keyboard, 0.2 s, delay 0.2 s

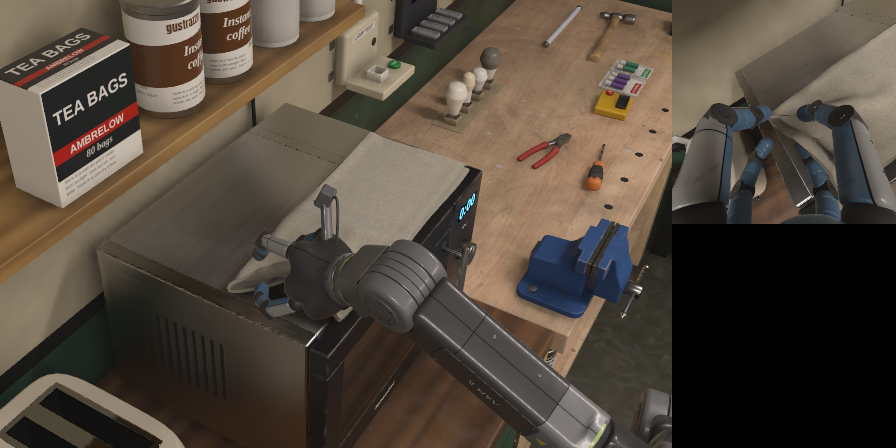R -49 740 838, -54 52 66, 64 77 -7, 47, tips 0 -32 147, 31 0 146, 0 31 147, -30 0 146. Camera 1093, 2 62 78, 100 -3 0

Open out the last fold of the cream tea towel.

> d5 r3 w6 k7 q1 l2 z10 thumb 0 -4 0 index 3 0 0 middle 0 3 0 ring -4 0 0
